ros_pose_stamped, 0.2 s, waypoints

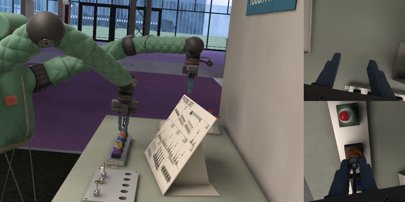R 645 97 925, -1 0 -100, 92 39 0, 16. L 873 329 1092, 0 0 -100, 30 -95 0, 46. Base. Camera 1301 -1466 1375, -32 93 -19, 94 34 8
right_pose: {position: {x: 0.6445, y: 0.0968, z: 0.9246}, orientation: {x: -0.550, y: -0.835, z: 0.001, w: 0.003}}
right_gripper: {position: 0.0164}
left_pose: {position: {x: 0.8728, y: 0.3293, z: 1.0921}, orientation: {x: 0.988, y: 0.153, z: -0.001, w: 0.000}}
left_gripper: {position: 0.0458}
base: {forward: 0.0000, left: 0.0000, turn_left: 0.000}

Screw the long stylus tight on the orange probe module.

right_pose: {position: {x: 0.6452, y: 0.0967, z: 0.9244}, orientation: {x: -0.636, y: -0.772, z: 0.001, w: 0.000}}
right_gripper: {position: 0.0000}
left_pose: {position: {x: 0.8729, y: 0.3295, z: 1.0922}, orientation: {x: 0.988, y: 0.153, z: -0.001, w: 0.000}}
